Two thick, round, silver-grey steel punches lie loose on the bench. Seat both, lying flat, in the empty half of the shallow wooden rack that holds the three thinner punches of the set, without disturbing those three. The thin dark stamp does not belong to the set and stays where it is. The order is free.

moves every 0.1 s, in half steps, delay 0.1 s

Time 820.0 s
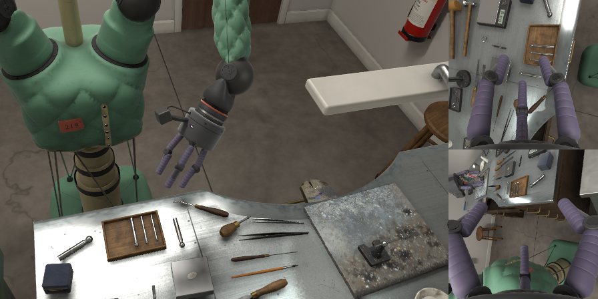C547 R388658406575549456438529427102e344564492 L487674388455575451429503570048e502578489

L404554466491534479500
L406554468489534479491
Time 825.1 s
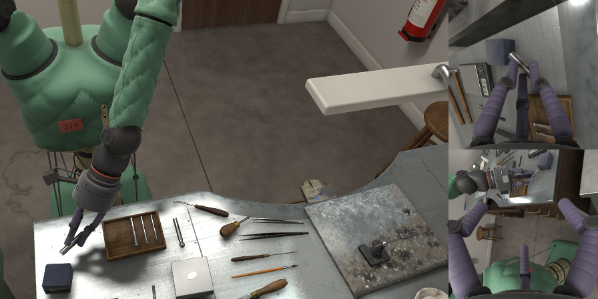C547 R388658406575549456438529427102e344564492 L443702370464579451447526581019e482593461

L531492514503460510500
L531498516503460512500
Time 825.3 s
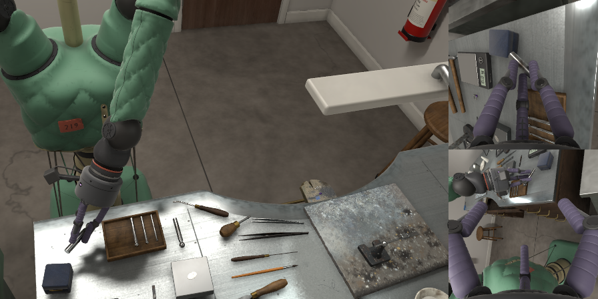C547 R388658406575549456438529427102e344564492 L446700371467579447437523574019e483591463

L531500516505460510500
L531500514505460510500
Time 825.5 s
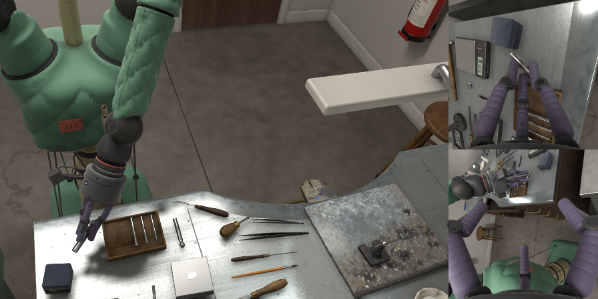C547 R388658406575549456438529427102e344564492 L449701372472578444425519563019e483591466

L531500514503460510500
L531502514501460510500
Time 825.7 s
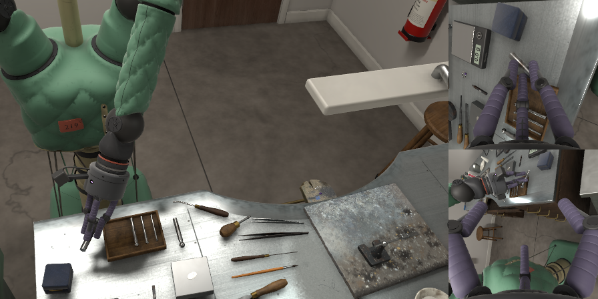C547 R388658406575549456438529427102e344564492 L451701373476578442419516556019e483590467

L531502516501460510500
L531500514501460510500
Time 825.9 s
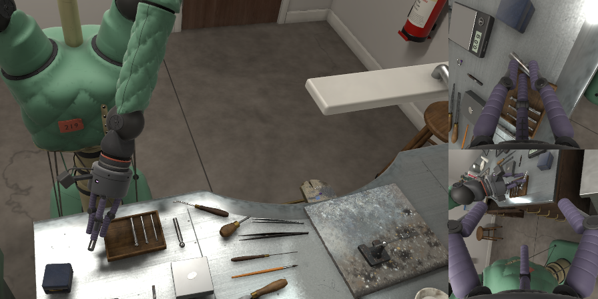C547 R388658406575549456438529427102e344564492 L454701374481578440412513545019e483591470

L531502514501462510500
L529500512501464510500
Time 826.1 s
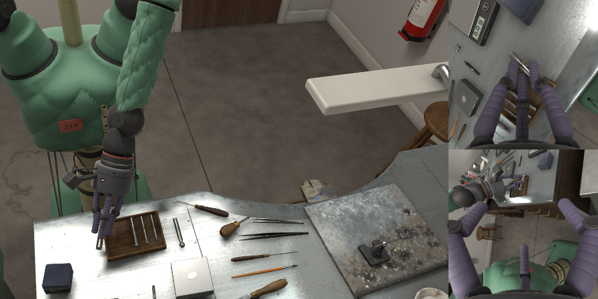C547 R388658406575549456438529427102e344564492 L457702375486578439406509534019e482592472

L525500514501468508500
L519498511500476506500
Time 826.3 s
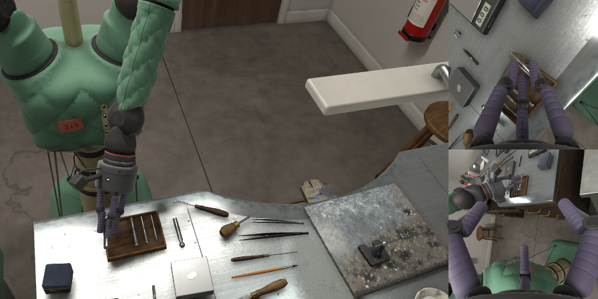C547 R388658406575549456438529427102e344564492 L460702376491578438403506522019e482592473

L513498509500484504500
hold
